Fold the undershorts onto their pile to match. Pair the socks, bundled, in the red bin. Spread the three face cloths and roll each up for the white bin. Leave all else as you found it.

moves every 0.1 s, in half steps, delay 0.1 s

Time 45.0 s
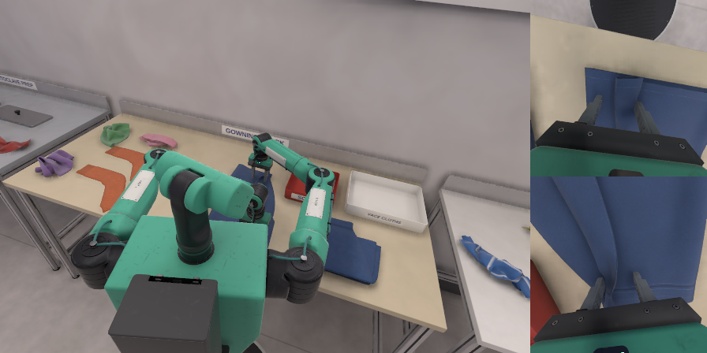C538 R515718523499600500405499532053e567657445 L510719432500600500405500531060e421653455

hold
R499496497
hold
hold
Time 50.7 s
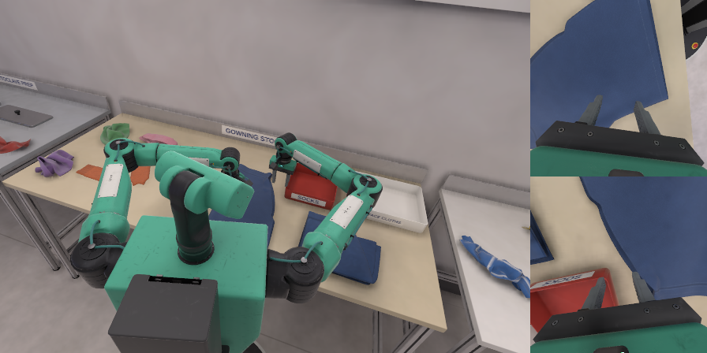C538 R538702497500600500407500536049e601649427 L484701460500600500430500428059e391642452

R495498490500510500504 L473498526500422500505
R496498488500510500500 L475496527503422499500
R497498486500510500500 L478498524503424499500
R495498485500510500500 L483498523500424500500
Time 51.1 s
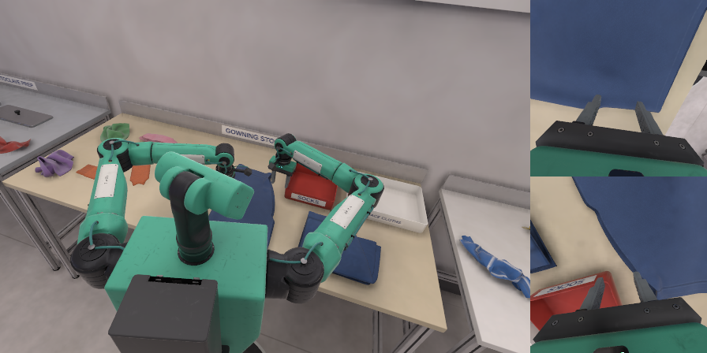C538 R538702495500600500410500543053e602648427 L478701466500600500480500402064e387641451

R495498485500510500504 L485500524500424500504
R495498485500510500500 L485500522500424500500
R495498485500508500500 L489498519501424498500
R495496483500508500500 L491496518501422498500e498492499
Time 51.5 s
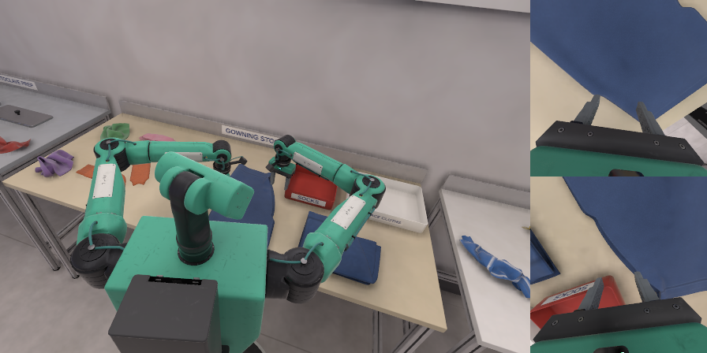C538 R537702492500600500413500549057e603648426 L475701472500600500536500407068e385641450

R494498481500512500506 L494498517500422500504e506486500
R493500478500530500500 L496500516500420500500e506490500
R491504478500550500503 L497504514500414500500
R489502477500558500500 L499504515501412498500
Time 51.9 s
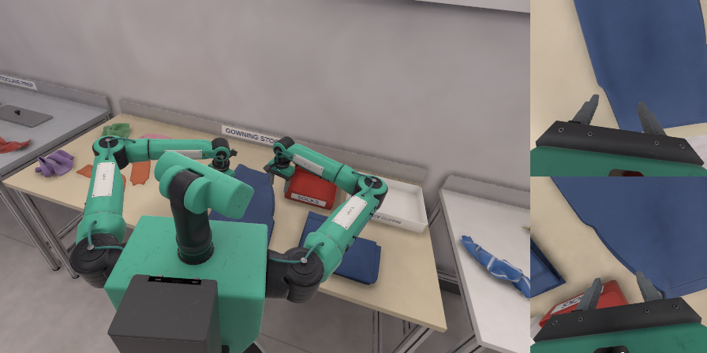C538 R536703488500600500420500560063e604648425 L474701476500600500582500442072e385638450

R485506471500558500503 L499508515500412500503
R482510468500558500500 L497512514500414500500
R480514467499560502504 L498514512500412500500
R479516464499560502500 L500518513500412500500
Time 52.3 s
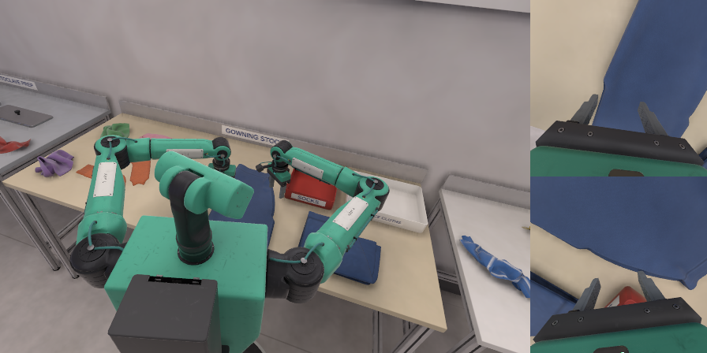C538 R533704483500600501452500588069e605648424 L474703479500600500600500503075e386638450

R478516462498560499503 L500520513500412500503
R476518461498560499500 L500522511501412498500
R473520458500558500503 L500522511501412498500e508504503
R474520456500558500500 L500522511500412500500e509504503
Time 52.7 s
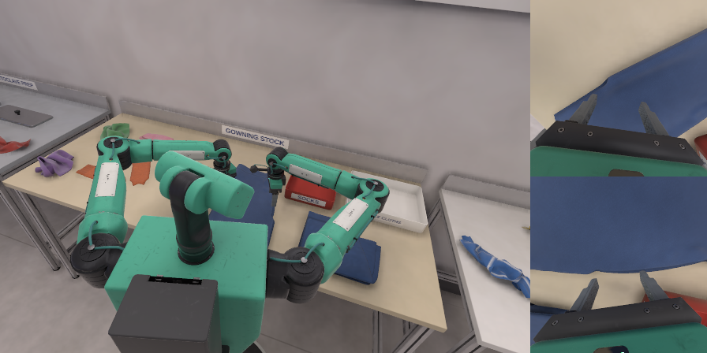C538 R529708475500600500495500600076e606650423 L474708482500600500577500564078e387640450

R475518459500556500500 L501520509500418500500e511506504
R484510475500536500500 L500514504500450500500e506506502
R493504489 L500504500500482500503e506504502
L498498499
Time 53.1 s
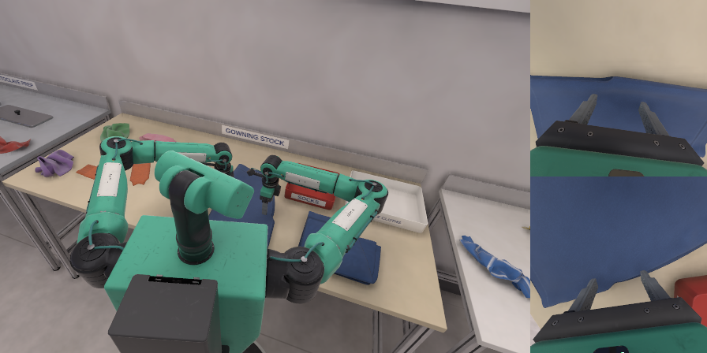C538 R524712468500600500532500595080e605652424 L474712485500600500532500595079e389640451

L499498497
hold
hold
R498516499 L498520499
R498534499 L498538499
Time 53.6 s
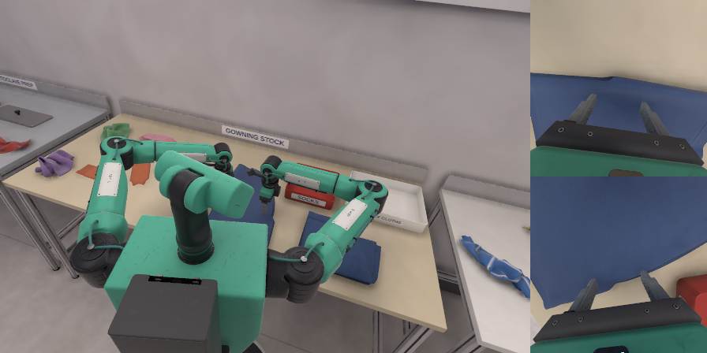C538 R524712468500600500532500595080e606652424 L474712484500600500532500595081e389640451

R499534497 L499536497
R500520500 L501520498
R499510497 L499510497
R499506497 L498506499
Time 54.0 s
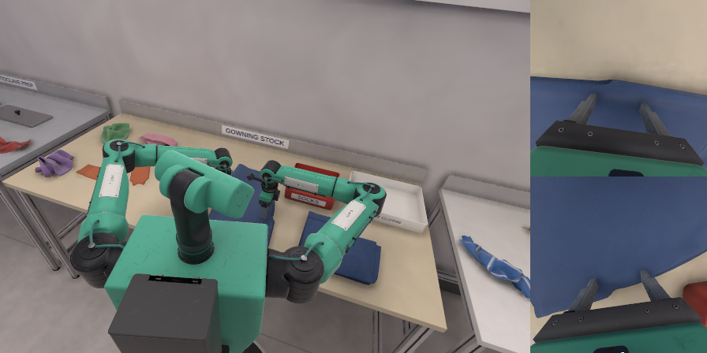C538 R524719468500600500532500595080e605655424 L474719484500600500532500595081e389644452

L498502499
L499500497500500500497
L499498497500500500509
hold
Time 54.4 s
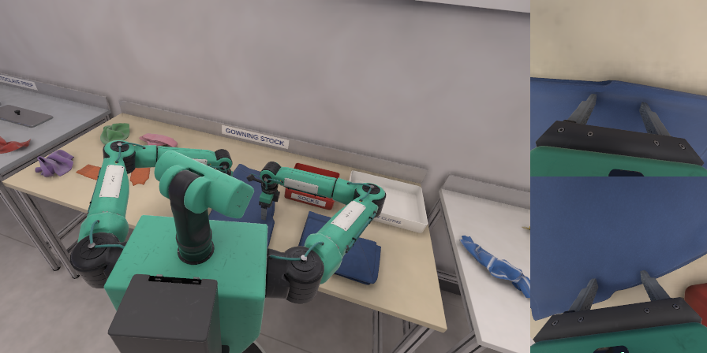C538 R524720468500600500532500595080e605655424 L474720485500600500532500595080e389644452

hold
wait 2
R499502497 L499502497
R499506497 L499506497
R499508497e497500503 L499508497
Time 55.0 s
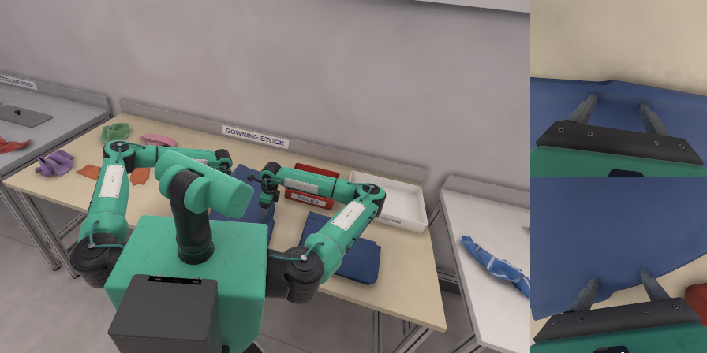C538 R524720468500600500532500595080e605655424 L474720484500600500532500595080e389644452

R498508499e497500503 L498508499
Re497502503
hold
hold
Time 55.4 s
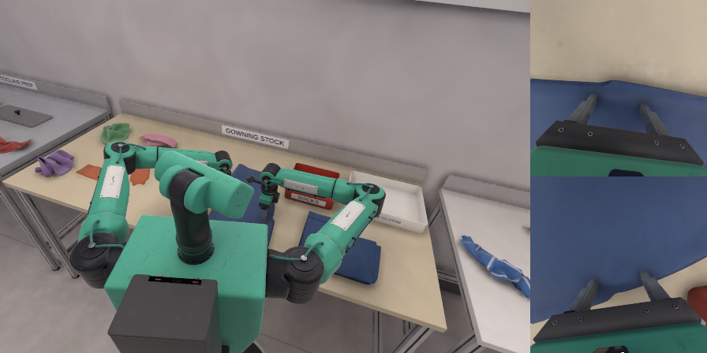C538 R524721468500600500532500595080e605655424 L474722484500600500532500595080e389645452

hold
R499502497 L499502497
R499506497 L499504497
L498504499
L498504499
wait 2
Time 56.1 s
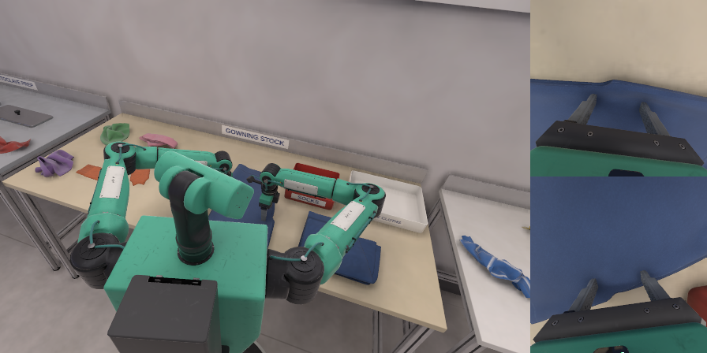C538 R524722468500600500532500595079e605656424 L474722484500600500532500595080e389646452

L499506497
L499508497
L498508499
hold
hold
R498504499500500500493 L499508497500500500493
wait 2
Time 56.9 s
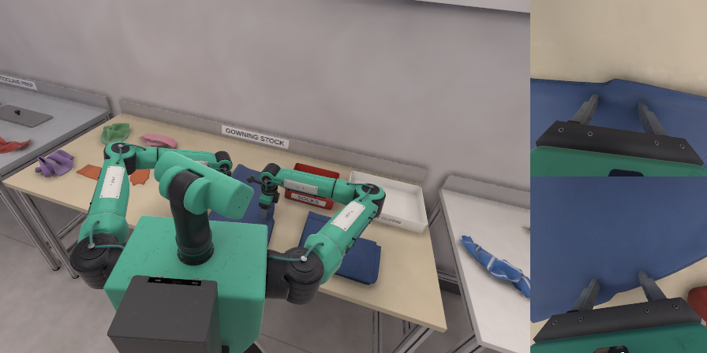C538 R524722468500600500532500595073e605656424 L474722484500600500532500595073e389646452

hold
R501504498500500500493 L498508499500500500493
hold
hold
hold
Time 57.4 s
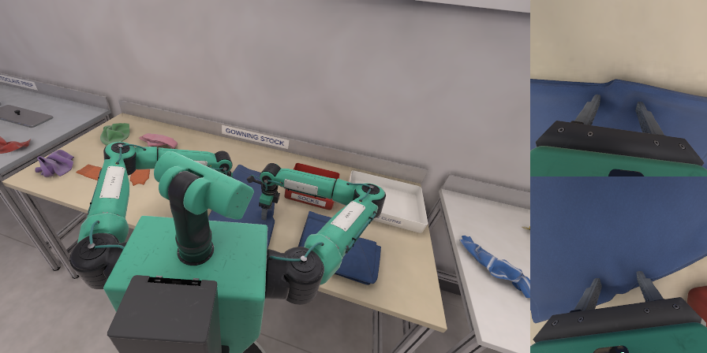C538 R524722468500600500532500595066e605656424 L474722485500600500532500595066e390646452

R499504497500500500493 L499508497500500500493
hold
hold
hold
R500504500500500500494 L499508497500500500493
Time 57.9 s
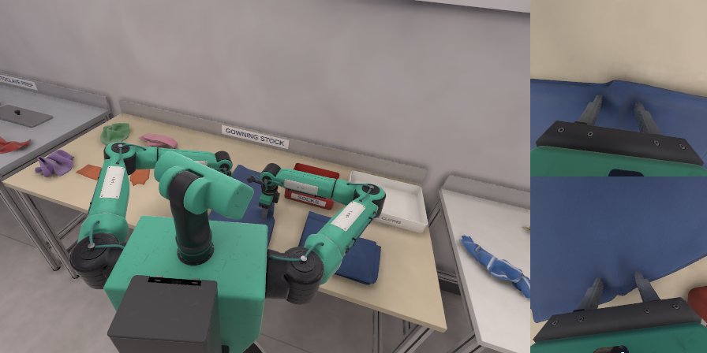C538 R524722468500600500532500595059e605656424 L474722485500600500532500595060e389646452

hold
hold
hold
R499504497500500500493 L499508497500500500493
hold
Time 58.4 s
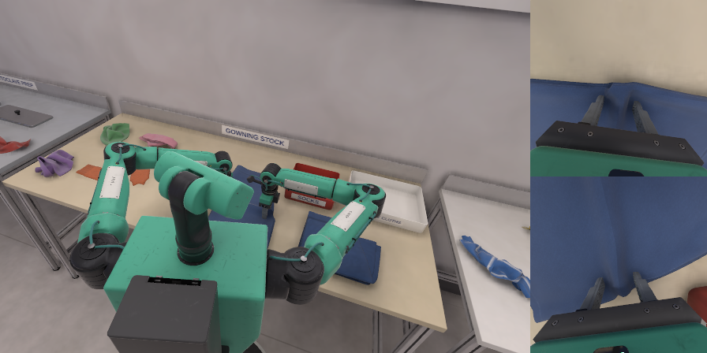C538 R524722468500600500532500595053e605656424 L474722485500600500532500595053e390646452

hold
hold
R501504498501500498493 L498508499500500500493
hold
hold
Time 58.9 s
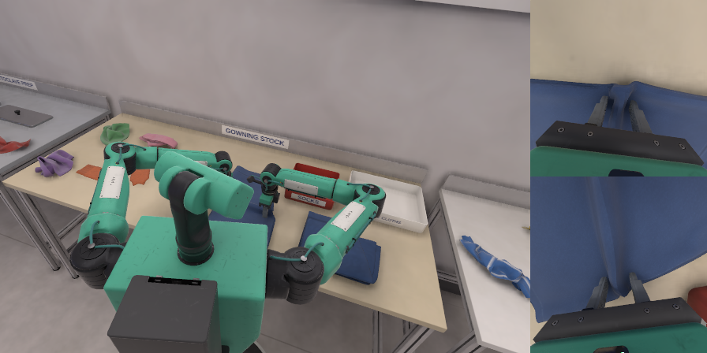C538 R524722468500600500532500595040e605656424 L474722485500600500532500595040e390646452

hold
R500504500500500500493 L499508497500500500493
hold
R499506497
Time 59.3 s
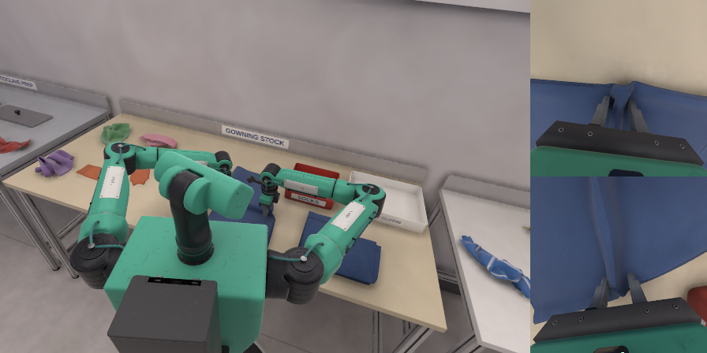C538 R524722468500600501532500595033e605656424 L474722485500600500532500595033e389646452

hold
R499504497498500499493 L497508497500500500492
hold
hold
R499506497500500500500
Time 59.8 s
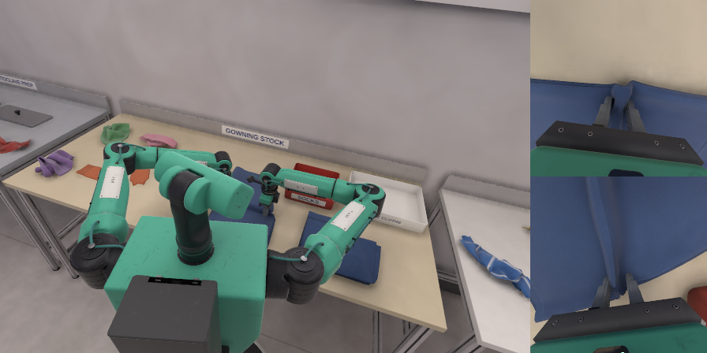C538 R524722468500600500532500595027e605656424 L474722485501600500532499595026e389646452

R499506497500500500492 L498510499499500502494
hold
hold
hold
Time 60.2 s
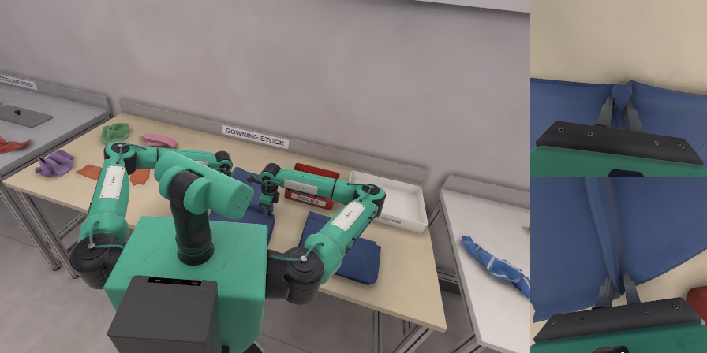C538 R524722468500600500532500595020e605656424 L474722485500600500532500595021e390646452

R499506497500500500493 L497510497500500500492
hold
hold
hold
R501506496498500499493 L497510497498500499492
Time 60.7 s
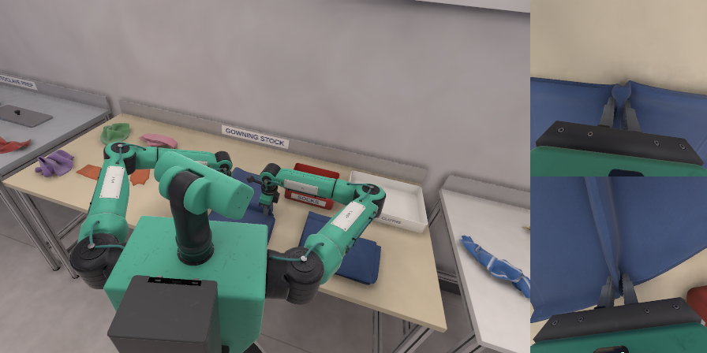C538 R524721468500600501532499595015e605656424 L474722485500600501532499595015e389646452

hold
L496510499499500502496
hold
R500508496498500499495 L497510497500500500494
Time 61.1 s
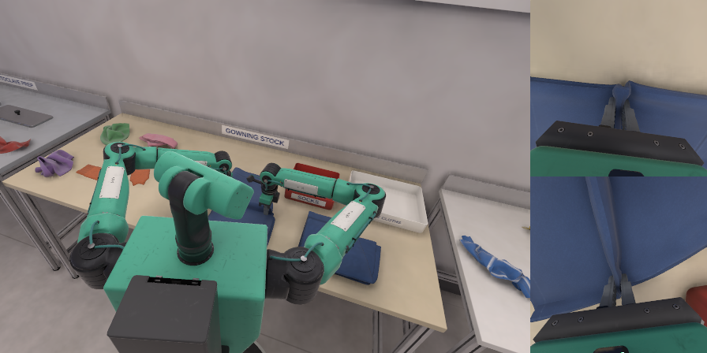C538 R524721468500600501532499595009e605656424 L474722485500600500532500595012e389646452

R500508496498500499495
R500510496
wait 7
R501508496 L496508499
R501504496 L496504499
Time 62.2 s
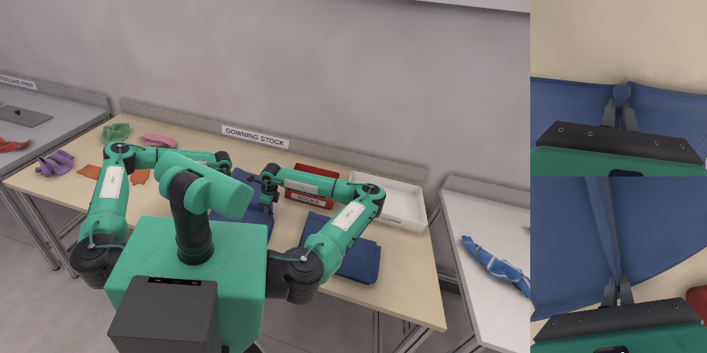C538 R524721468500600501532499595006e605655424 L474722485501600501532499595011e389646452

R500498496 L497498497
R500492496 L497492497
R500486496 L496486499499500502495
R500480496 L496480499499500502495
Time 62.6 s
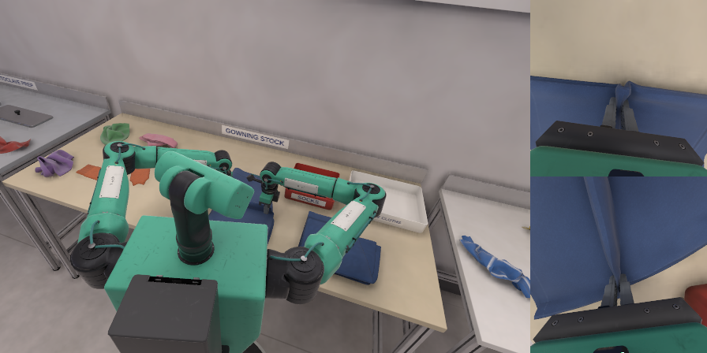C538 R524720468500600500532500595006e605655424 L474721484501600500532500595009e389645452

R500476496 L499474497500500500495
R501474498 L499472497
R501470498 L498468499
R501466498 L498466499
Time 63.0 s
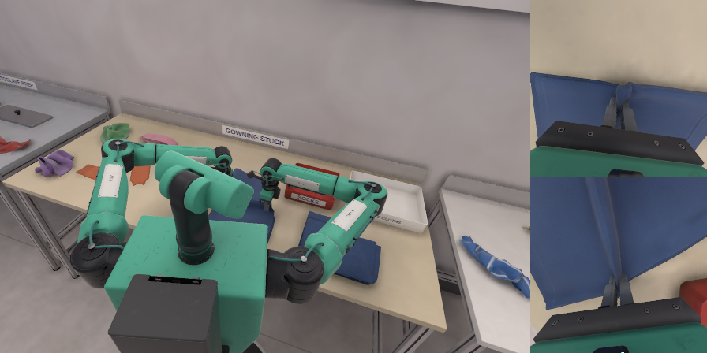C538 R524715468500600500532500595006e606653424 L474716484500600500532500595008e389643451

R499460497 L499460497
R499454497 L497454497
R499448497e495474502 L497448497
R499444497e496468500 L499444497
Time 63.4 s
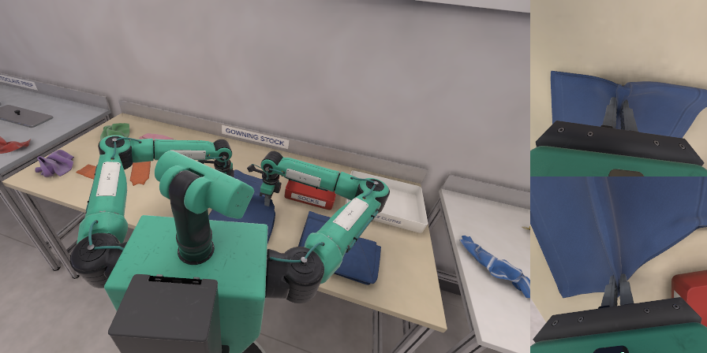C538 R524706468500600500532500595006e606650423 L474707484500600500532500595008e388639451

R501440498 L498440499e504468495
R501442498 L497442497
R499462497 L499460497
R499486497
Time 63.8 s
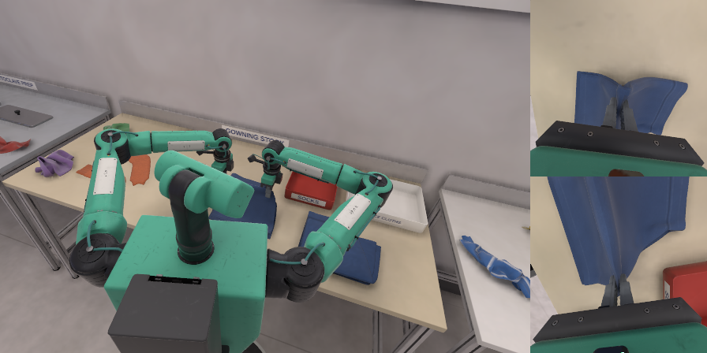C538 R524694468500600500532500595006e606643423 L474695484500600500532500595008e388632449

hold
hold
hold
hold
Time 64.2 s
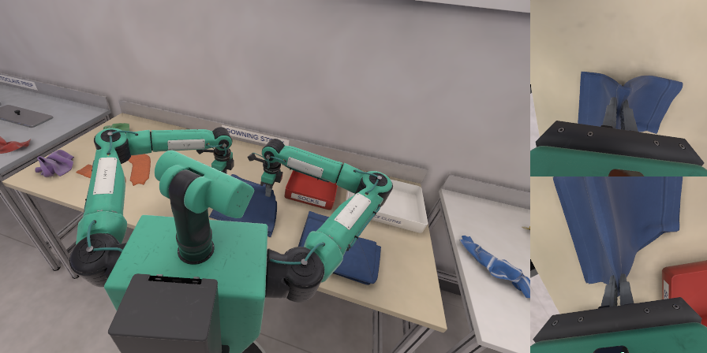C538 R524694468500600500532500595006e605642423 L474695484500600500532500595008e388631449

R501472498 L496470499
R501446498 L498444499
R501432498 L498432499
R500436500 L498436499
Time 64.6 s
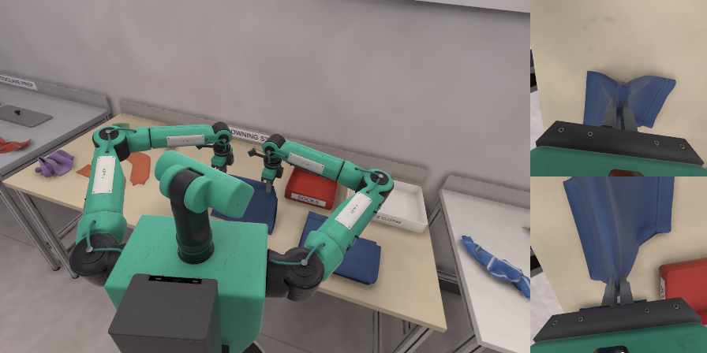C538 R524687468500600500532500595006e605640423 L474688485500600500532500595008e388629449

R499438502 L499438502
R501440503 L499440504
R501444503 L499444504
R501446503 L499444504
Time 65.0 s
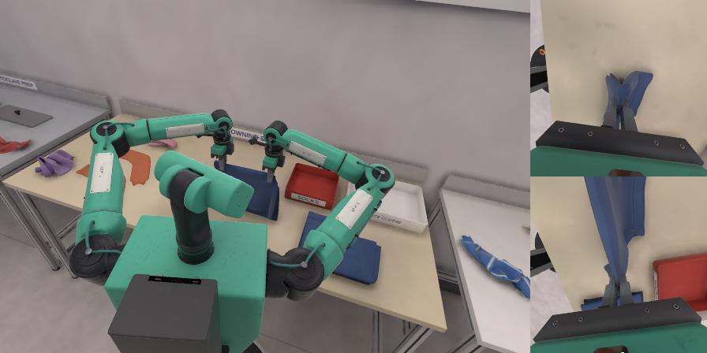C538 R524674469499600500532500595006e604635423 L475675486501600500532500595008e389623447

R501450503 L499448504
R502452507 L500452506502500501500
R502454511505498498500 L499454508506500500500
R503456516512496496500 L499456515511498498500
